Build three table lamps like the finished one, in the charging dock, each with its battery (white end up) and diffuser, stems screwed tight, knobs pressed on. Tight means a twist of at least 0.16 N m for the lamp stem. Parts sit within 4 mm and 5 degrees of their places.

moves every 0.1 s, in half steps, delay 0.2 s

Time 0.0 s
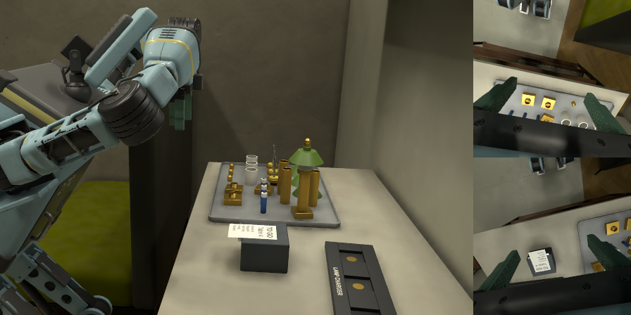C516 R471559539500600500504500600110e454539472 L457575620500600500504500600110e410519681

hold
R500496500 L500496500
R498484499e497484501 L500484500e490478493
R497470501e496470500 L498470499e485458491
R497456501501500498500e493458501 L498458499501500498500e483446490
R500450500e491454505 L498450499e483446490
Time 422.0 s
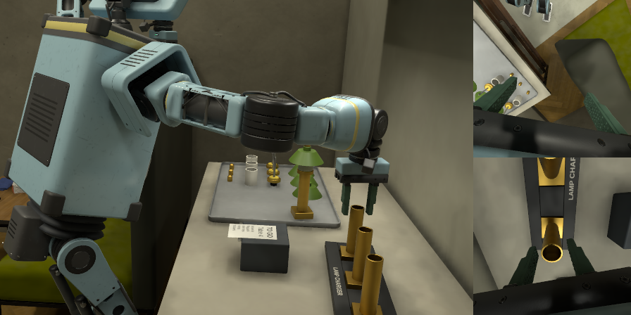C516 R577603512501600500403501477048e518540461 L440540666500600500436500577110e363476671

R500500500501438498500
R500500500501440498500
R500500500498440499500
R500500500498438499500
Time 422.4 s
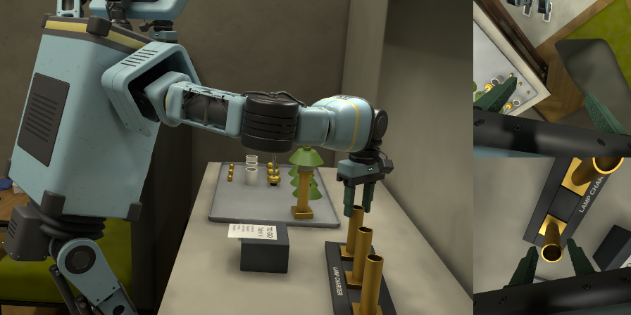C516 R577603512501600501423501436048e518539461 L440540666500600500436500577110e363476671

R500500500500438500500
R500500500500438500500
R500500500500438500500
R500500500498438499500
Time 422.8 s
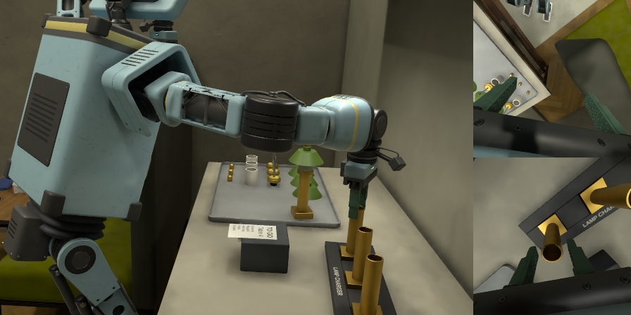C516 R577603511501600501459501409048e518539461 L440540666500600500436500577110e363476671

R500500500498438499500
R500500500500438500500
R500500500500438500500
R500500500501438498500
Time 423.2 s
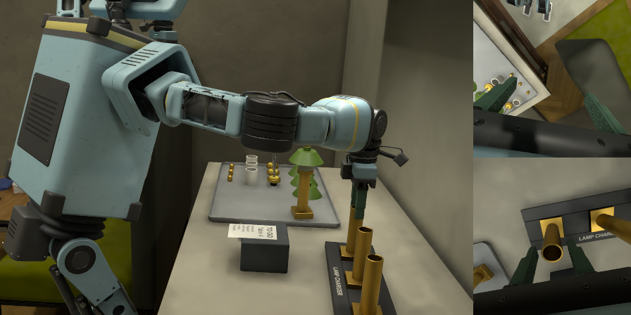C516 R577603512501600500505500400048e518540461 L440540666500600500436500577110e363476671

R500500500501440498500
R500500500500440500500
R500500500498438499500
R502500501498438499500
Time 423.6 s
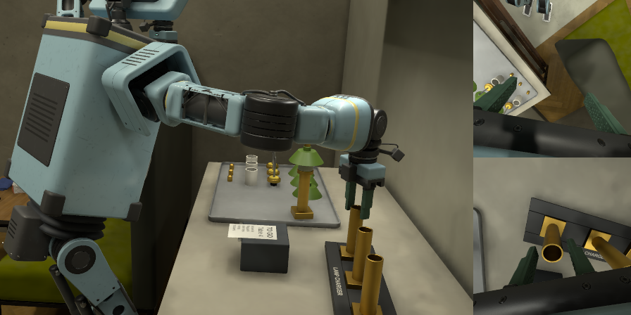C516 R577603511501600501549500413048e518539461 L440540666500600500436500577110e363476671

R500500500500438500500
R499500502500438500500
R500500500500438500500
R500500500500448500500
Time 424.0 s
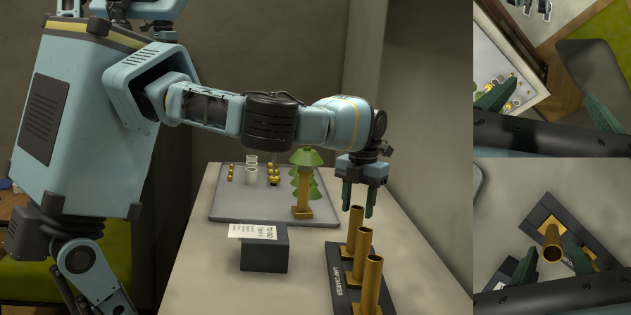C516 R577603512501600501583500444048e518539461 L440540666500600500436500577110e363476671

R501500498500472500500
hold
hold
R500500500500500500500
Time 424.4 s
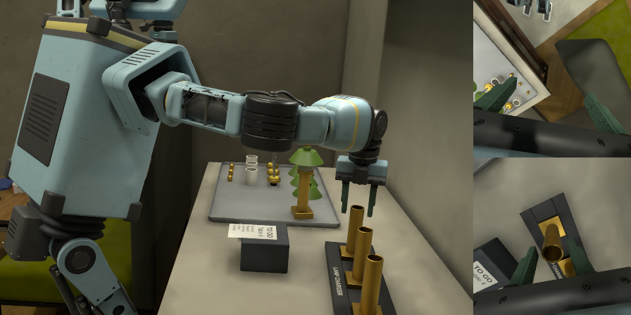C516 R577603512501600501596499471048e518539461 L440540666500600500436500577110e363476671

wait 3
R500500500500500500496
hold
R500500500500500500496
hold
R500500500500500500496
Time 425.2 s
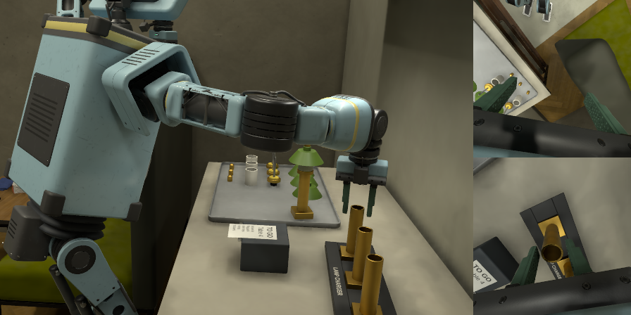C516 R577603512501600501596499471040e518539461 L440540666500600500436500577110e363476671

hold
R500500500500500500496
hold
R500500500500500500496
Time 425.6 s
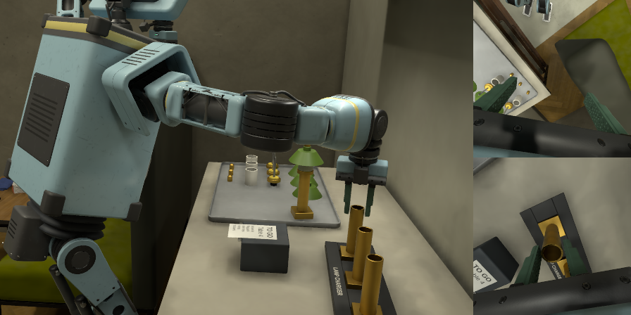C516 R577603512501600501596499471032e518539461 L440540666500600500436500577110e363476671

hold
hold
hold
R500500500500500500496
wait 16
R500500500500504500500
R500500500500516500500
R500500500500528500500
R500500500500530500500
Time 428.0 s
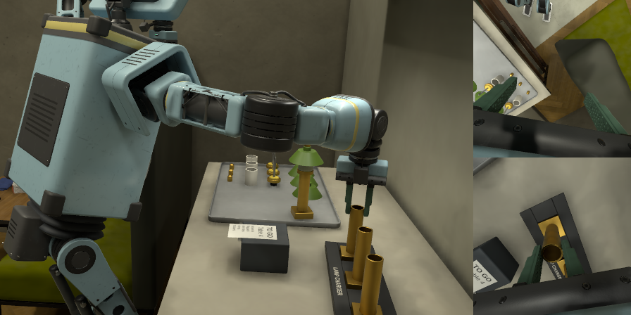C516 R577603511501600501595500469031e518539461 L440540666500600500436500577110e363476671

R500500500500492500500
hold
hold
hold
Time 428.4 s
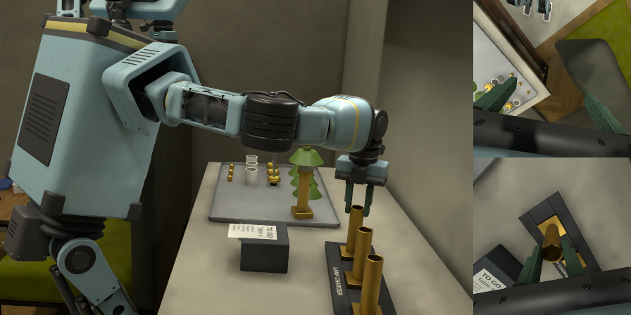C516 R577603512501600501593500465031e518539461 L440540666500600500436500577110e363476671

hold
R500500500500500500517
hold
hold
hold
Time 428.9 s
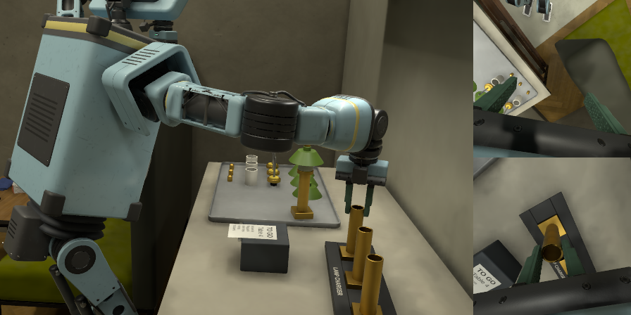C516 R577603511501600501594500465047e518539461 L440540666500600500436500577110e363476671

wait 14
R500500500500498500500
hold
R500500500500498500500
hold
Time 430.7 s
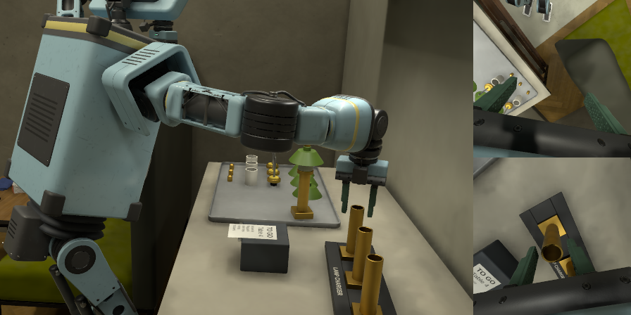C516 R577603511501600501594500466048e518539461 L440540666500600500436500577110e363476671

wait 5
R499500502
hold
R500500500
hold
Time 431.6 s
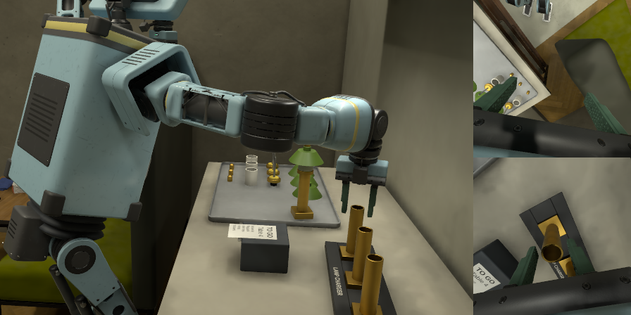C516 R577603512501600501594500466048e518539461 L440540666500600500436500577110e363476671

R500500500500500500496
R500500500
R500500500500500500496
hold
R500500500500500500496
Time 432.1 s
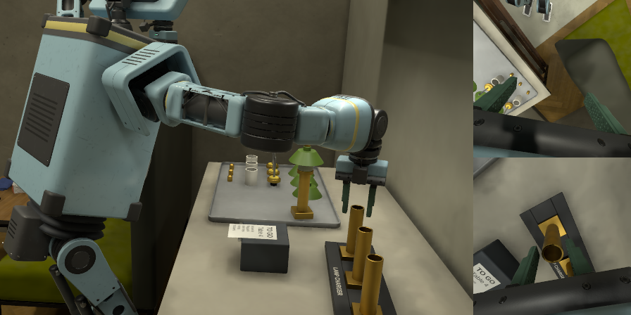C516 R577603512501600501594500466041e518539461 L440540666500600500436500577110e363476671

hold
R500500500500500500496
hold
R500500500500500500496
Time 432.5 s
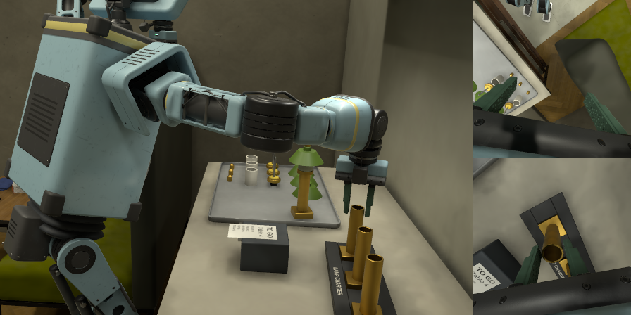C516 R577603512501600501594500466033e518539461 L440540666500600500436500577110e363476671

hold
R500500500500500500496
hold
hold
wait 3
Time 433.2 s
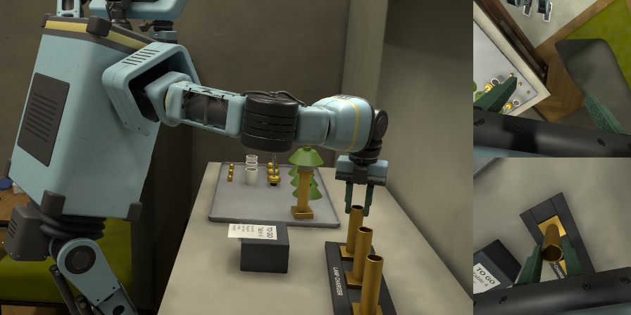C516 R577603512501600501594500466031e518539461 L440540666500600500436500577110e363476671

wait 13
R500500500500502500500
R500500500500510500500
R500500500500518500500
R500500500500522500500
R498500499500524500500
R500500500500498500500
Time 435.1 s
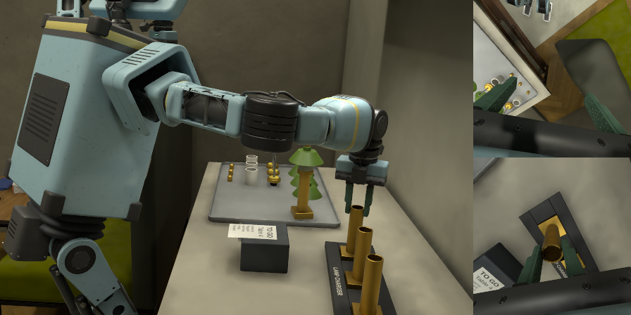C516 R577603512501600501590500457031e518539461 L440540666500600500436500577110e363476671

hold
hold
hold
hold
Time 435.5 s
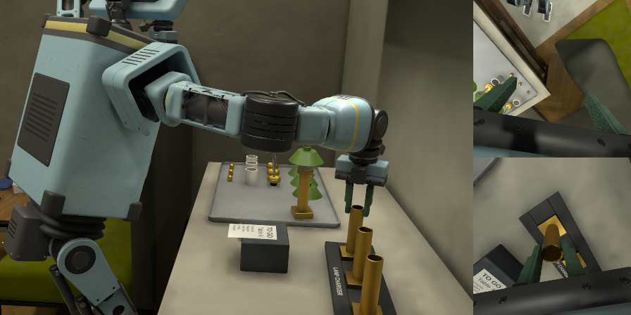C516 R577603512501600501590500457031e518539461 L440540666500600500436500577110e363476671

R500500500500500500516
hold
hold
hold
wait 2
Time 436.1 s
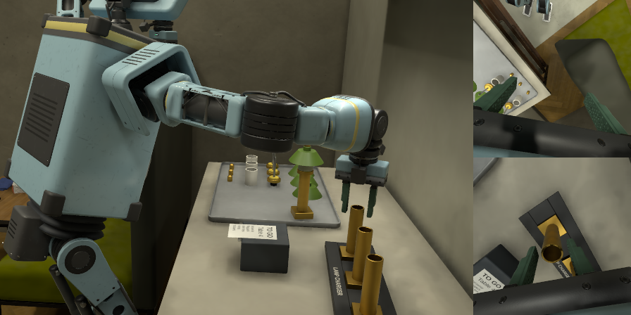C516 R577603512501600501590500457047e518539461 L440540666500600500436500577110e363476671

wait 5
R500486500500494500497
R498472499500490500492
R498456499498486499493
R497452501497484501497
R500458500499486502500
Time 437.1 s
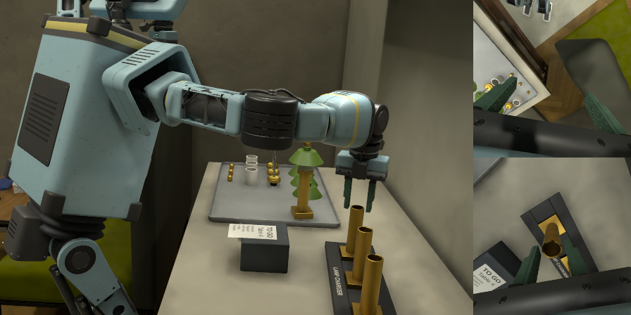C516 R577597511501600501593499463038e518538460 L440540666500600500436500577110e363476671

R500470500499490502500
R500484500
hold
hold
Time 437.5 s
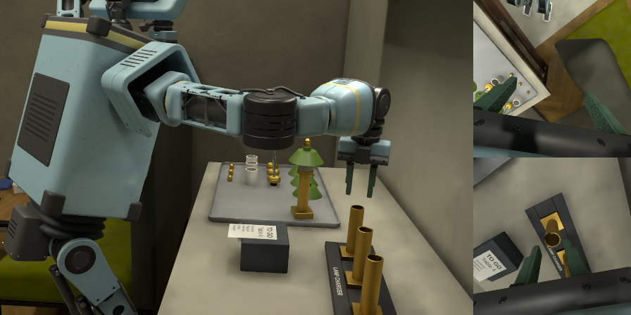C516 R577590512500600500596500471036e518538461 L440540666500600500436500577110e363476671

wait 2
R500498500500498500500
hold
R500496500500496500500
R500496500500494500500
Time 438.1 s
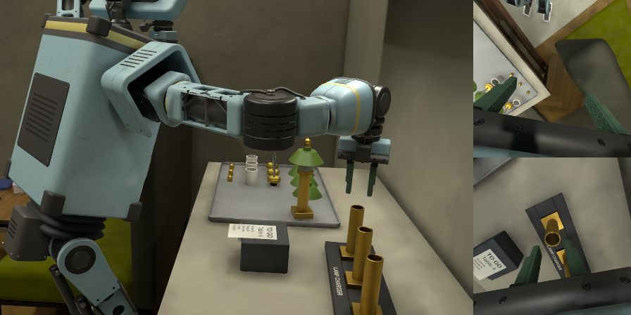C516 R577590512500600500596500471036e518538461 L440540666500600500436500577110e363476671

R500494500500494500500
R500494500500494500500
R500492500500492500500
R500492500500490500500
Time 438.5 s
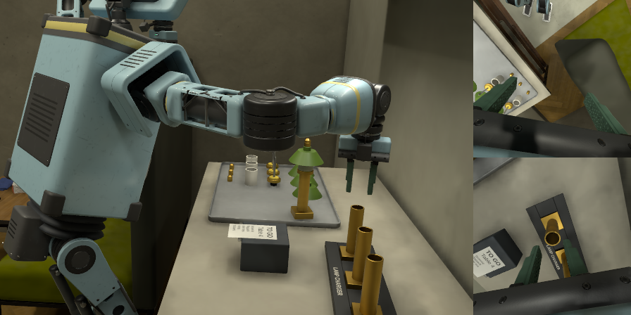C516 R577589512500600500597500476036e518538461 L440540666500600500436500577110e363476671

R502492501502490501500
R501490503502488501500
R501488503500488500500e502498501
R500488500500488500500
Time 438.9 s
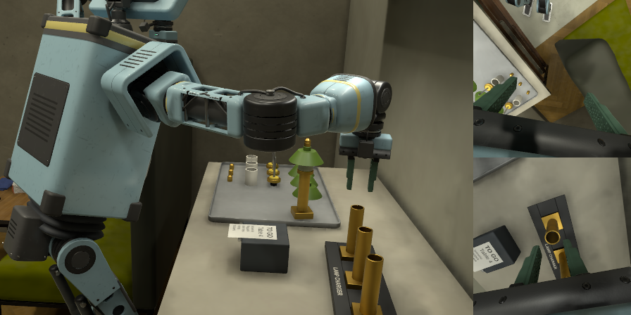C516 R577587512500600501599500483036e519539461 L440540666500600500436500577110e363476671

R500486500500488500500
R498492499499486502500
R502486501500486500500
R502486501500486500500e504500502
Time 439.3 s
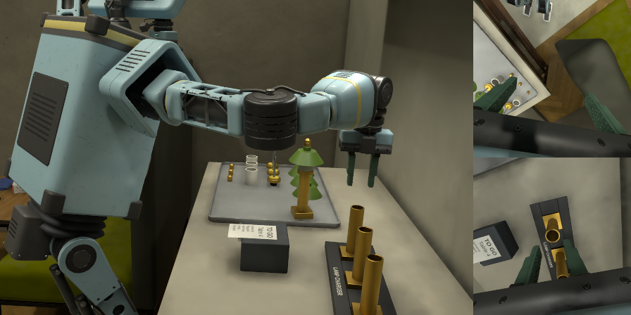C516 R577584512500600501600501493036e519538462 L440540666500600500436500577110e363475670

R499486502500486500500e502498501
R500486500500486500500e502498501
R500486500500486500500e502498501
R500486500500488500500e502498501
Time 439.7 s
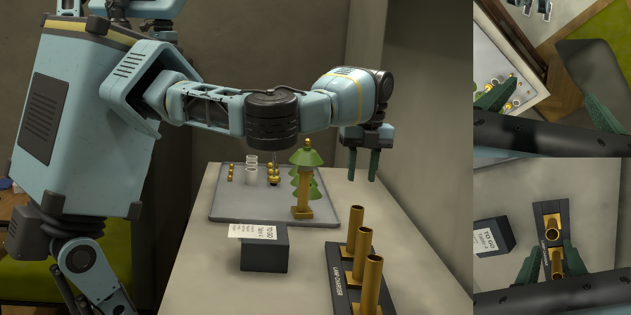C516 R577581512500600501600500503036e519538462 L440540666500600500436500577110e363475670

R500488500500488500500e502498501
R501488498500488500500e502498501
R501488498498490499500e502500501
R501490498498492499500e502500501
